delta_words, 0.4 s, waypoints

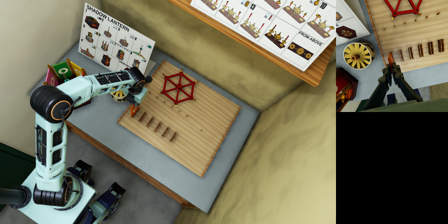R -27 1175 462, -1 100 0, 85 1 -52, 4. Base. Camera 1321, 11 93 34, 99 -12 0

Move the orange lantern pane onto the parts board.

R right 0 tipaway 0 open 14 B500500500
